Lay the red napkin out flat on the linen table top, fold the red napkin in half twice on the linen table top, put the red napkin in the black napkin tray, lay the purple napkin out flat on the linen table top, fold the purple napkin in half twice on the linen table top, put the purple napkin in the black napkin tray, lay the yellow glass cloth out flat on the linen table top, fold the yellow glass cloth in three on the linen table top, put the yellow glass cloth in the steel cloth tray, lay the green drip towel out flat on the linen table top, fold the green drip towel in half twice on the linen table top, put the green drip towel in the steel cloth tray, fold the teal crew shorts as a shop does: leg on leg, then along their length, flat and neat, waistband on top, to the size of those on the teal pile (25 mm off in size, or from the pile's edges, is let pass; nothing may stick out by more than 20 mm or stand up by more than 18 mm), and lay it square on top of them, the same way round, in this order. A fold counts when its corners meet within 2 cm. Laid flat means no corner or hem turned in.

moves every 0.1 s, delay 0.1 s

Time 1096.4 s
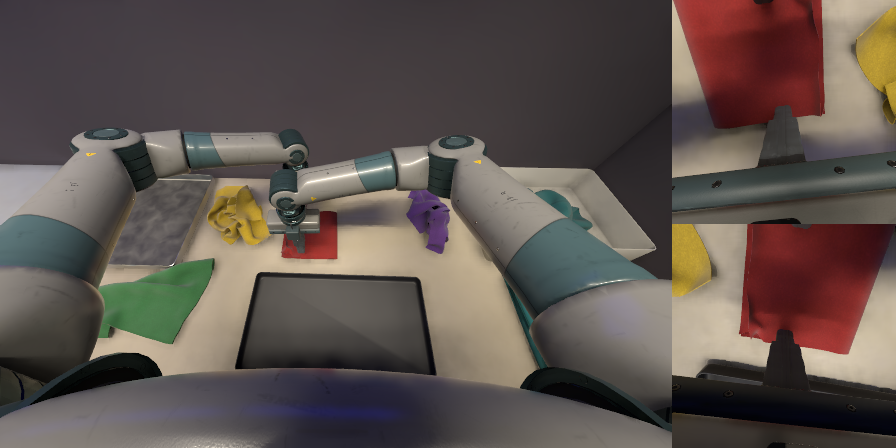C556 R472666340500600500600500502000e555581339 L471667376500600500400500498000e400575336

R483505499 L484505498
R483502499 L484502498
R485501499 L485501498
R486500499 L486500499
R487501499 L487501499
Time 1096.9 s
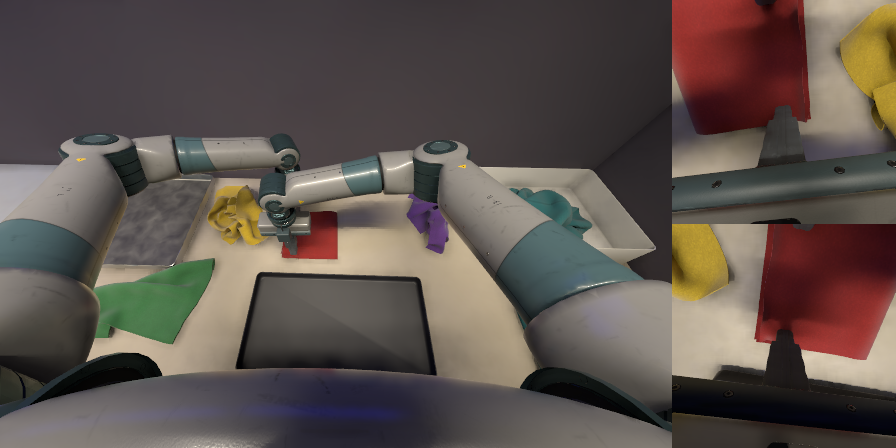C556 R466668340501600500600499502000e549583338 L465669375500600500400500498000e396576334

R488503499 L488503499
R489505499 L490505499
R492505499 L491505499
R494503499 L493503499
R496501499 L496501499
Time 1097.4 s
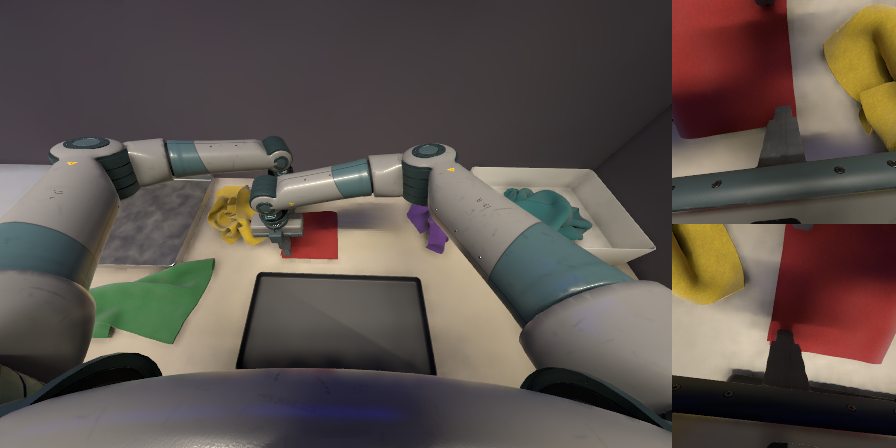C556 R461670340501600500600500502000e544584337 L460671375500600500400500498000e392577332

hold
R500500499
hold
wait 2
R501493499 L500494499
R501487499500500500514 L501488499500500500514
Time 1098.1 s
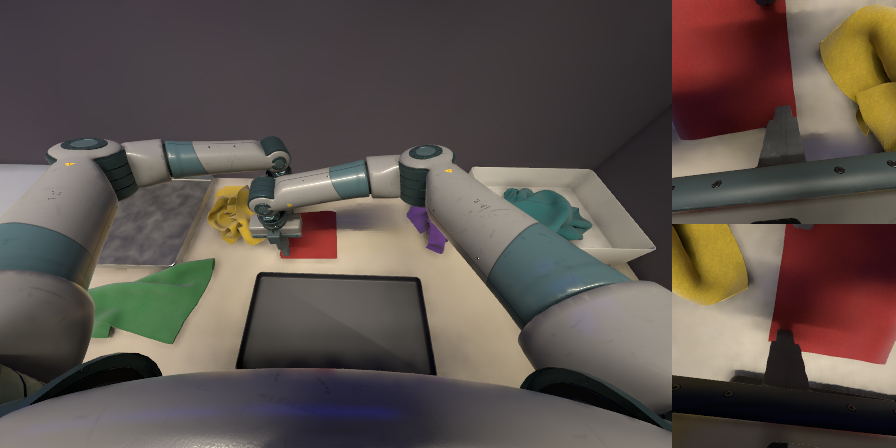C556 R460671340500600500600500502000e542584337 L459671375500600500400500498000e391577331

R503478500500500500510e505492503 L503479500500500500510
R507473499500500500513 L507472500500500500506
R514472499 L514471500
R521474499500500500508 L521474500500500500513e514486510
R528480500 L528479500
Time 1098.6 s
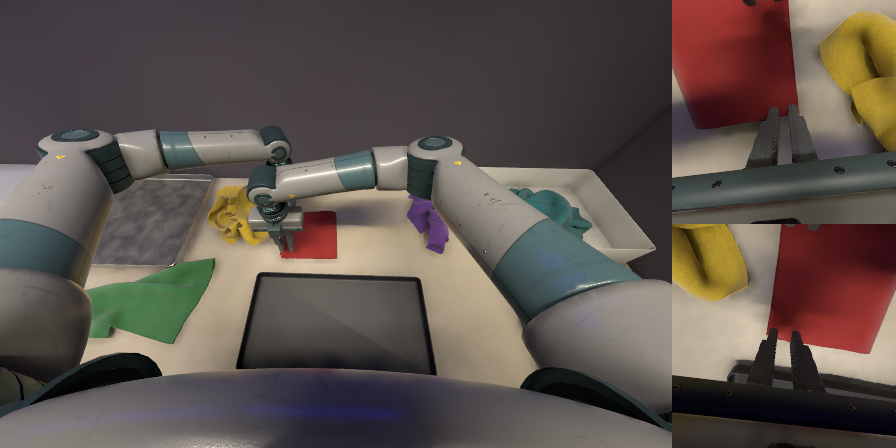C556 R462662340500600500600500502027e545581338 L462663376500600500400500498014e391573332

R531485500500500500504 L531484500500500500516
R529490499 L529489499
R523493498 L523492499
R514495499 L514496499
R507497499
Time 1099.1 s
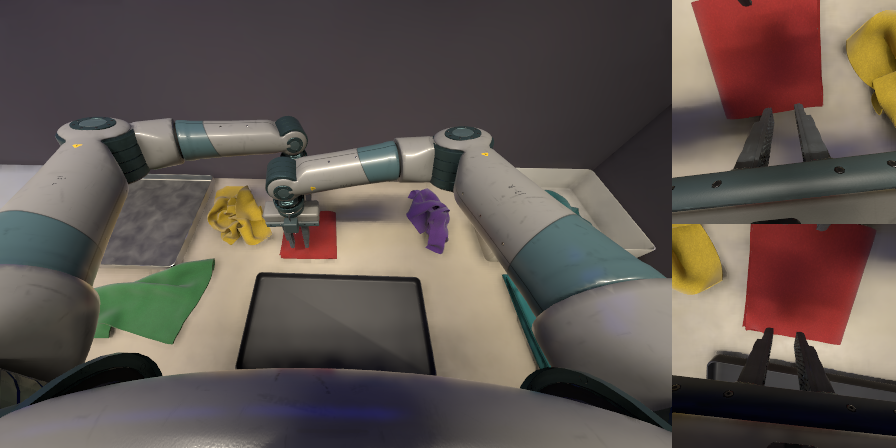C556 R473657340500600500600500502031e556577340 L472657376500600500400500498030e398570336

hold
hold
R508501499500500500504 L508500498500500501505
R517503499500500501505 L517502498
R529507499500500502500 L529506498500500502500
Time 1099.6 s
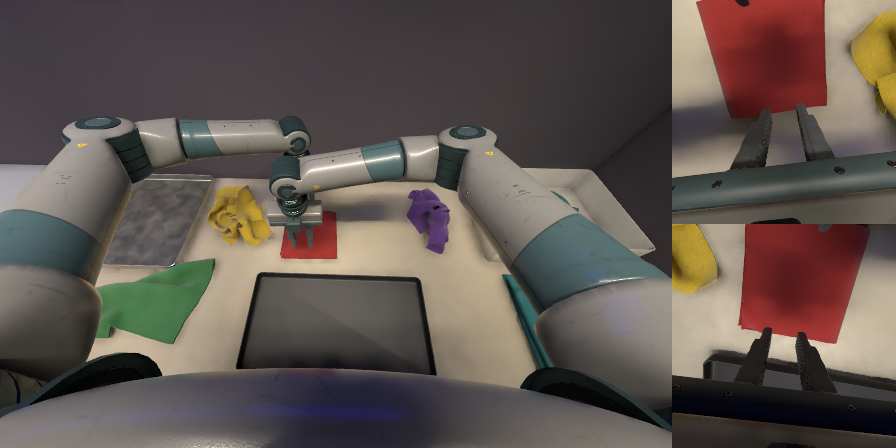C556 R475657340500600500600500502036e558576340 L474658376500600500400500498035e401570337

R539510499500500503505 L537509499500500503505
R543514499500500503500 L541513499500500504500
R543517498500499504500 L541516498500500504500
R536520498 L535519497501499503500
R527522498 L527521497
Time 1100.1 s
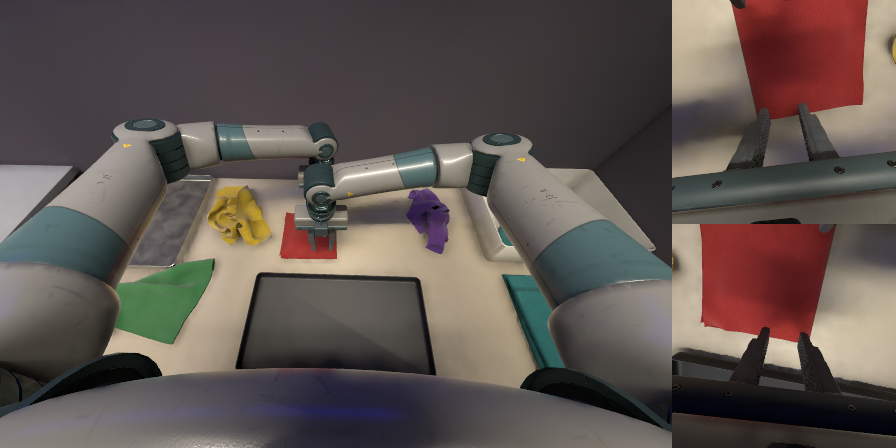C556 R490662340496600500600504503041e574579339 L488663376496600499400496498040e415574341

R517522498500500501500 L517521498501500501500
R509520498500500501505 L509520499500500500505e516510500
R504516498 L504516499
R502511500500500500497 L501511499501500500497
L500506499
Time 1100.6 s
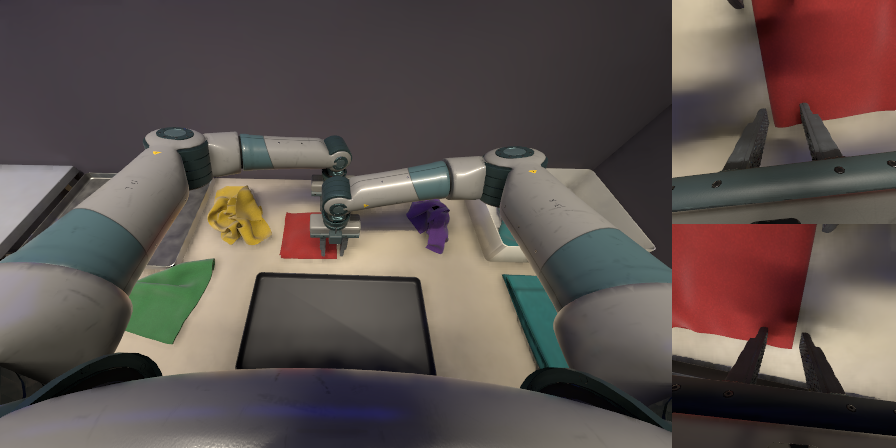C556 R496671340494600500600506503045e582584336 L494671375494600499400494497045e424579342

hold
R500501499 L500501499500500500500
hold
hold
hold
hold
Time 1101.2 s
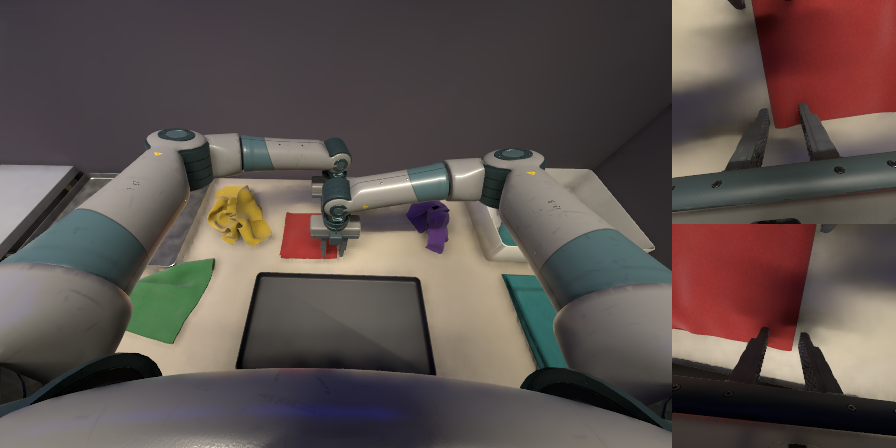C556 R496672340494600500600506503043e582585336 L495672376495600500400495497042e424579342

R500500499500500500495 L499501499500500500496
R499500499500500500490 L499501499500500500491
R498500499 L497501499
R497501499500500500493 L496501499500500500492
R496500499 L495500499
R496500499500500500495 L496500499500500500495
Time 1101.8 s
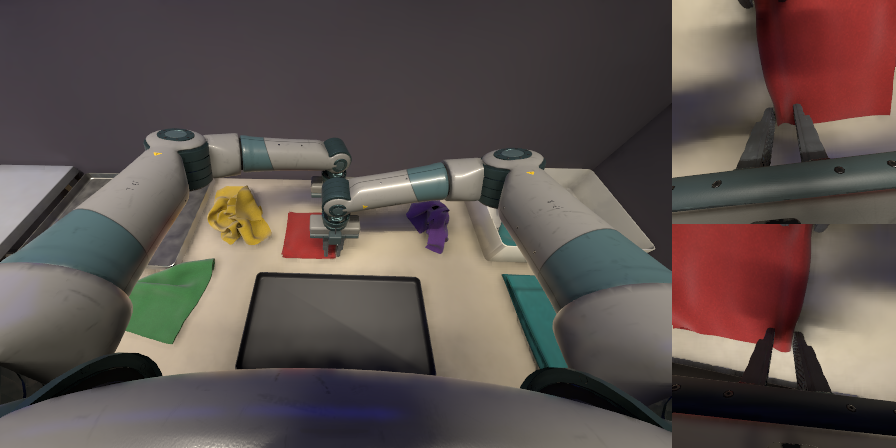C556 R495672340494600500600506503027e582585336 L494672376495600500400495497026e424579342

R496500499 L496500499
R496501498500500499494 L496501499500500500494
R496500498 L495500499
R495500498500500500494 L495500499500500500495
R495500499 L495500499
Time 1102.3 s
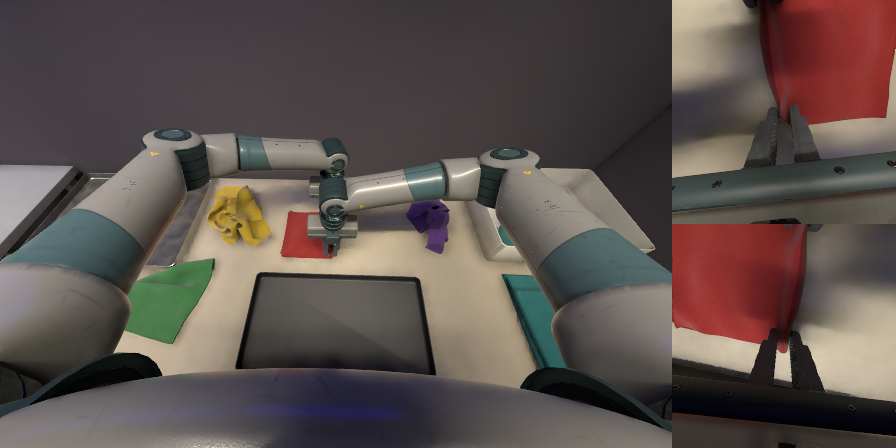C556 R494672340495600500600505503017e580585336 L493672376495600500400494497017e423579342

R495501498500500500495 L496501499500500500496
R496501498 L496500499
R496502498500500500495 L496500499500500500495
R496503498500500500495 L496500500
R496504498 L496501500
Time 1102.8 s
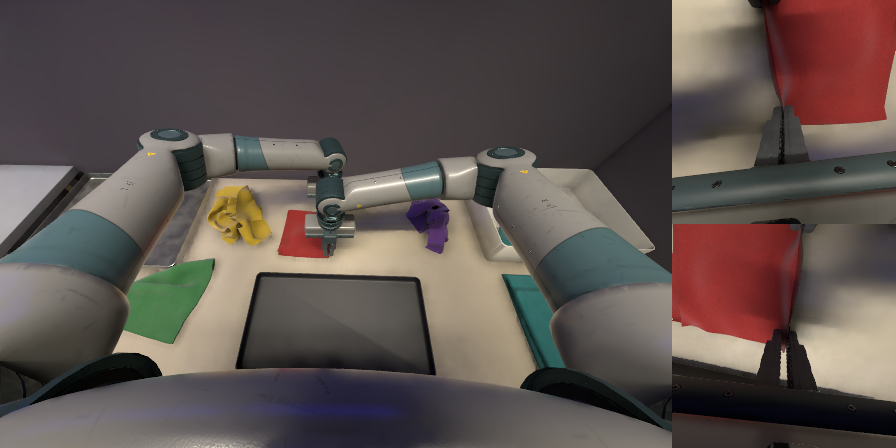C556 R492671341494600500600506503008e579585337 L491672375494600499400494497003e421579341

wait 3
L498501500
hold
hold
R499501498 L498497500
R499497498499500499500 L498494500501500499500
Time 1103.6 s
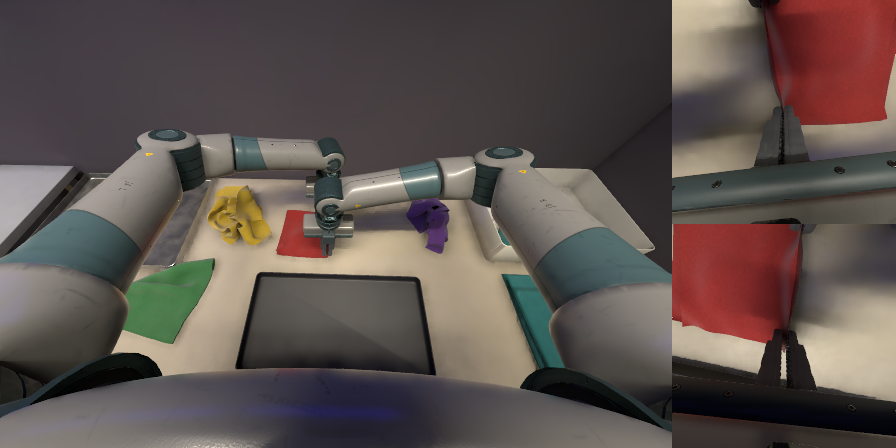C556 R491671341494600500600506503007e578585337 L490672376495600499400495497003e420579341

R499492498499500498500 L498488500501500498500
R499487499500500497500 L499482500500501497500
R499482498500501496500 L500479500500501497500
R498479498500501496500 L499479499500501497500
R499482498 L499482499500500497500
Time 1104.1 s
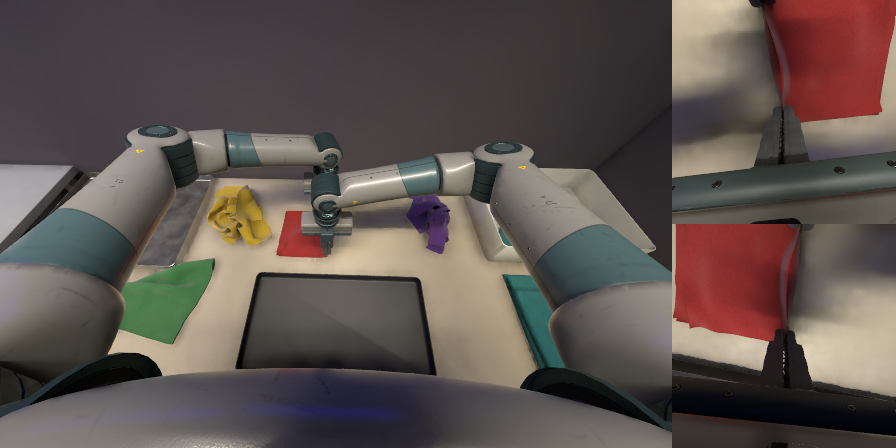C556 R491667340497600500600503503003e576582337 L490667375497600500400497498003e418577341

R500486499500500498500 L499486499
R500491499 L500491499
L500495499500500499500
hold
hold
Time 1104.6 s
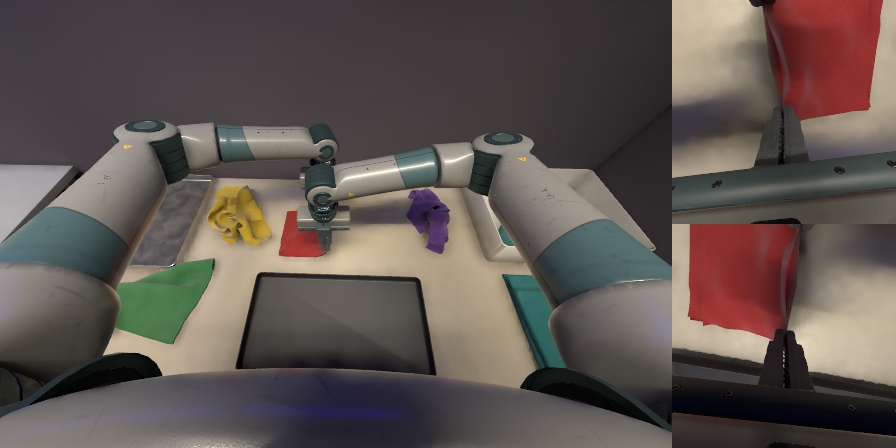C556 R491662340500600500600500502003e574579339 L490662375500600500400500498003e415574341

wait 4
L500500499
hold
hold
hold
R495493499 L495493499
R489485498 L490485499
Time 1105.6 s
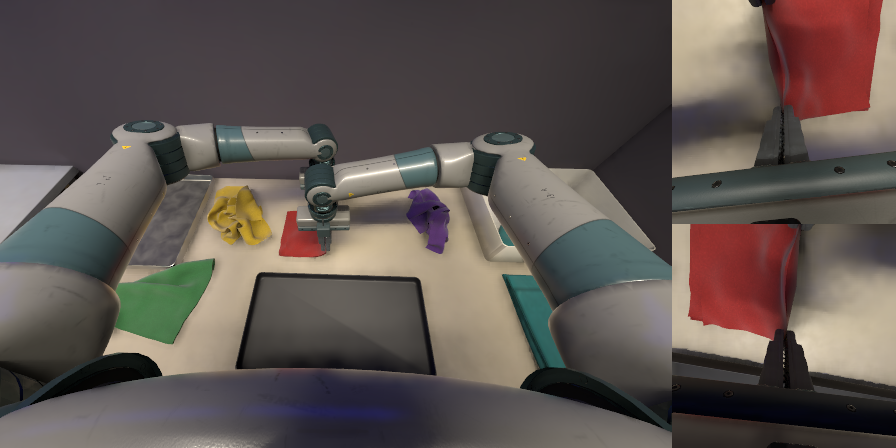C556 R491662340500600500600500502003e574579339 L489662375500600499400500498003e414575341

R480473498500501500500 L482473499500501500500
R474465498 L476465498
R471459498500502499500 L472459498500502500500
R469458498 L472457498e474473496
R471456497 L472456497
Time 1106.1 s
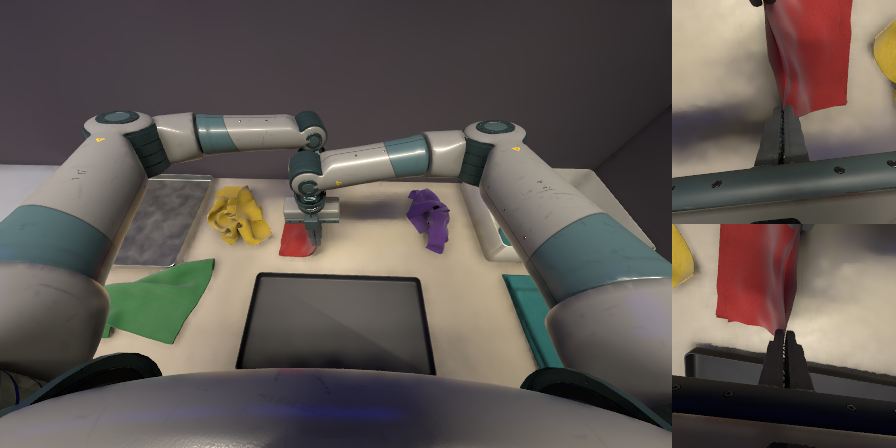C556 R482650340500600500600500501003e565571341 L481650375501600500400501499003e404566339

R472456497500501500500 L473455497500501501500
R473454496 L473454496
R472455495500501501500 L473455496
R470456495500502500500 L472456496499502500500
R468458494 L470458496
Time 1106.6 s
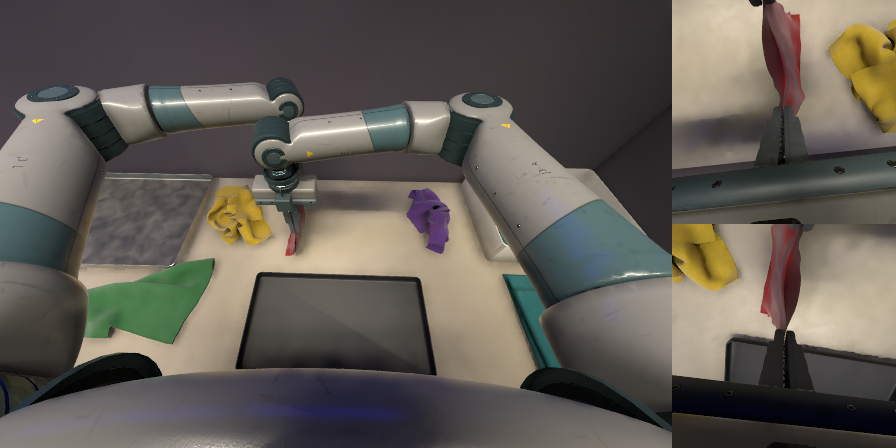C556 R471633339500600500600500500003e555562343 L471634374500600500400500500003e395557336

R465461494500502500500 L467460496
R462464494e476486497 L464463496500501500500e473479485
R458473496 L459471496
R455481497 L457481497
R458490498 L460490498
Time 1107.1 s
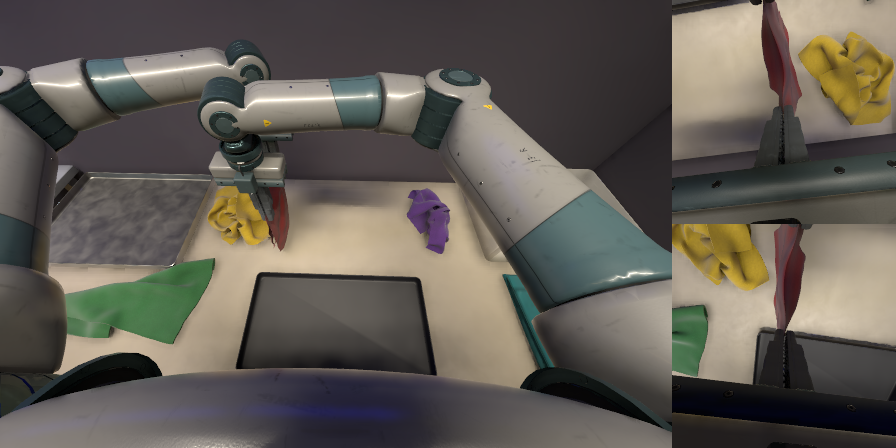C556 R456618337500600500600500497003e541554342 L457619373501600500400501503003e383549330

R467495498 L467495499
R480498499 L480497499
L491498499
hold
hold
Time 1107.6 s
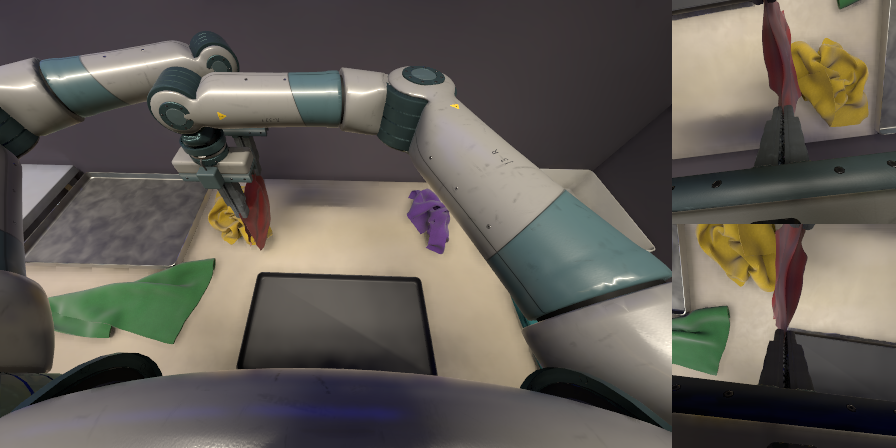C556 R444616337501600500600499497003e529552339 L445616373501600500400501502003e375548324

L501499499
hold
B499500500
B491501500
B479503500
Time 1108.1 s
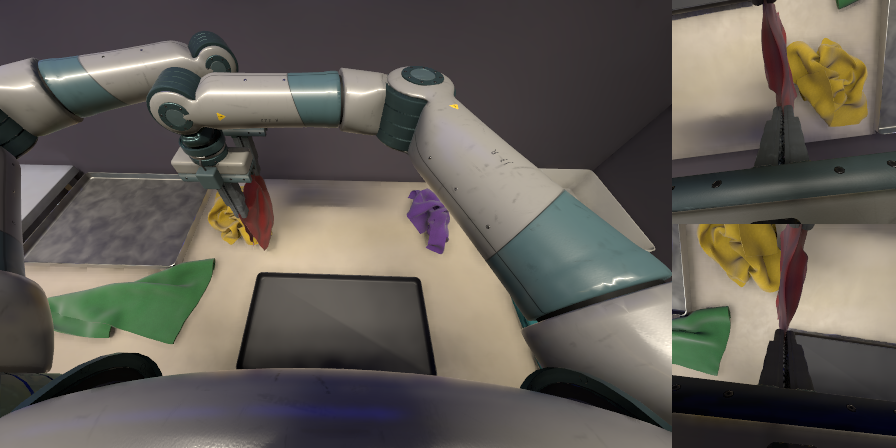C556 R443616337500600500600500497003e528552339 L444616373500600500400500503003e375548324

B467504500
B456505500
B446506500
B440507500
B438508500
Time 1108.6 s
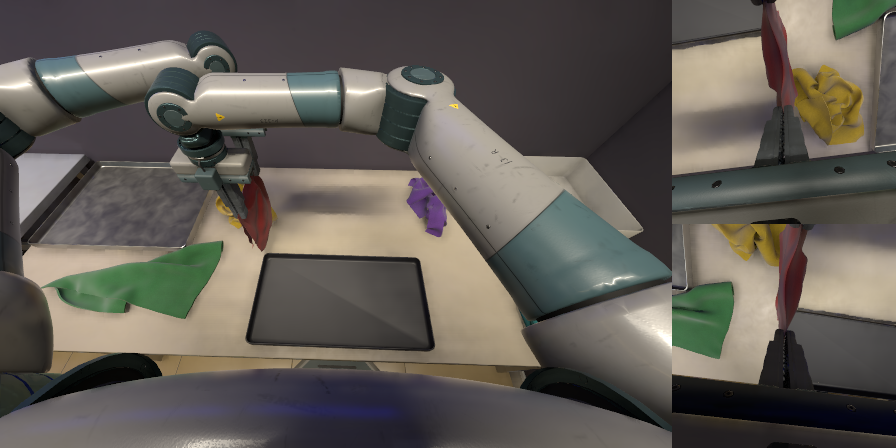C556 R443616336500600500600500497003e528552338 L444616372500600500400500503003e374548323

B438508500
B440507500
B445506501
B454505501
B464504500
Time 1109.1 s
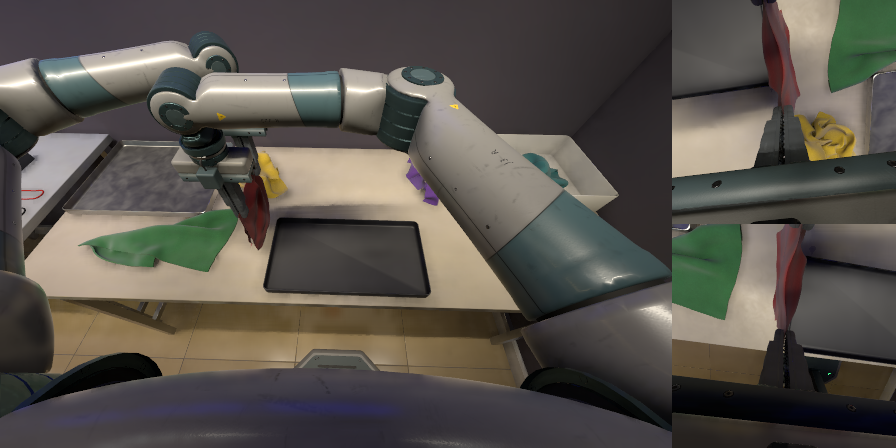C556 R444616338500600500600500497003e529552339 L444616373501600500400501503003e375548325

B476503500
B489502500
hold
hold
hold
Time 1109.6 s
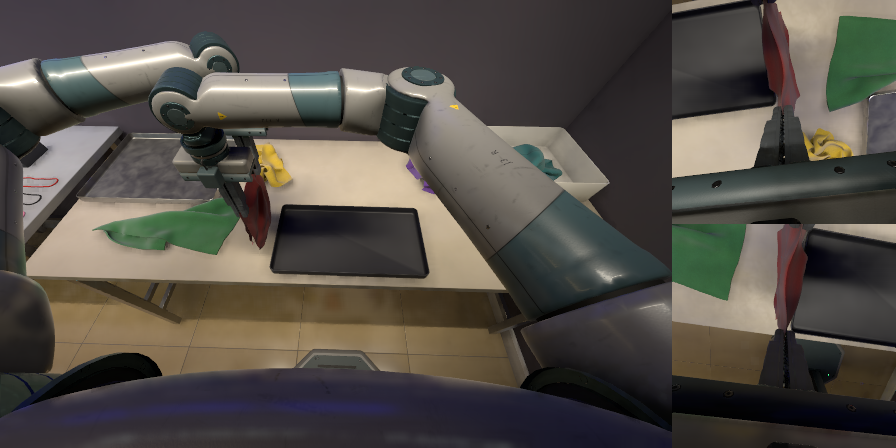C556 R444616338500600500600500497003e529553340 L444616374501600500400501503003e375548325

hold
hold
hold
hold
hold
